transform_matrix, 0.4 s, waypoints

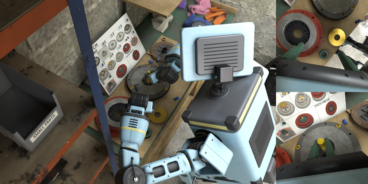R 537 -77 103, 72 -22 -66, -29 -96 0, 19. L 422 190 172, 15 -30 -94, -89 -45 0, 110. Base. Camera 89 724 1237, 31 -48 -82, -84 -55 0
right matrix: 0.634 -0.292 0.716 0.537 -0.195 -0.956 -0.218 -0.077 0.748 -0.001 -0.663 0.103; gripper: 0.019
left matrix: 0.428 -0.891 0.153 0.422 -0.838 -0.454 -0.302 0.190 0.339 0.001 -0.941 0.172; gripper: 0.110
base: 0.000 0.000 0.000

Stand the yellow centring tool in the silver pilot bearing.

right matrix: 0.632 -0.292 0.718 0.539 -0.191 -0.956 -0.221 -0.077 0.751 0.002 -0.660 0.097; gripper: 0.001
